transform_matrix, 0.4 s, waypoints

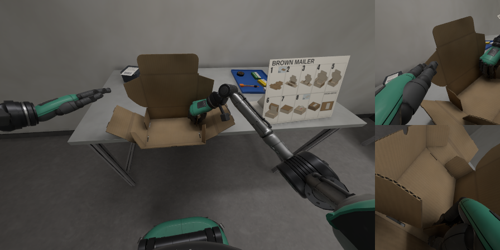R 560 -118 819, 19 -2 -98, 14 99 1, 0, tips 16 38 124, 22 50 125, 4 50 124, -12 50 121, -27 49 109. L 469 234 971, 12 -51 -85, -86 38 -35, 29, tips 55 -104 74, 27 -143 97, 5 -153 102, -17 -144 98, -40 -122 85. Base. Head -8 40. Camera 144 -11 1273, 66 -10 -75, -13 -99 2
right matrix: -0.972 0.138 0.189 0.560 0.137 0.990 -0.019 -0.118 -0.190 0.008 -0.982 0.819; gripper: 0.000; thumb: 0.016 0.038 0.124; index: 0.022 0.050 0.125; middle: 0.004 0.050 0.124; ring: -0.012 0.050 0.121; little: -0.027 0.049 0.109
left matrix: -0.501 -0.857 0.119 0.469 -0.770 0.378 -0.514 0.234 0.396 -0.349 -0.849 0.971; gripper: 0.029; thumb: 0.055 -0.104 0.074; index: 0.027 -0.143 0.097; middle: 0.005 -0.153 0.102; ring: -0.017 -0.144 0.098; little: -0.040 -0.122 0.085
base: 0.000 0.000 0.000
head: -0.134 0.700

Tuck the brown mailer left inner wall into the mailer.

right matrix: -0.976 0.136 0.171 0.558 0.133 0.991 -0.030 -0.120 -0.173 -0.007 -0.985 0.800; thumb: 0.019 0.068 0.110; index: 0.019 0.033 0.118; middle: 0.004 0.047 0.122; ring: -0.012 0.048 0.120; little: -0.027 0.047 0.108
left matrix: -0.386 -0.900 0.203 0.466 -0.782 0.203 -0.589 0.251 0.489 -0.387 -0.782 0.970; index: 0.027 -0.144 0.097; ring: -0.018 -0.144 0.098; little: -0.040 -0.123 0.085
